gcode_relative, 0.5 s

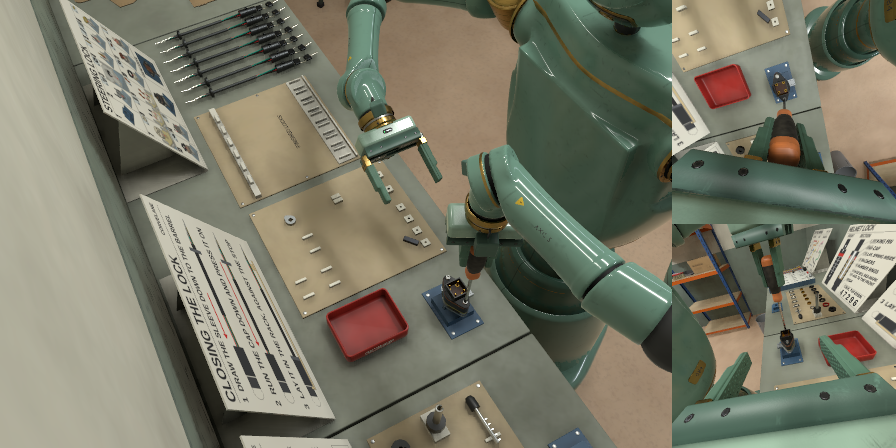R 386 -82 996, 2 94 -35, 100 -1 1, 95. L 386 118 1030, 0 -1 -100, -86 51 0, 29. Base. Camera 793 514 1919, -22 -52 -82, -89 45 -5

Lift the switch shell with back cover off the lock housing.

T2 G91 G1 X1.2 Y1.8 Z0.1 A0.8 B0.6 C62.3 S0.0
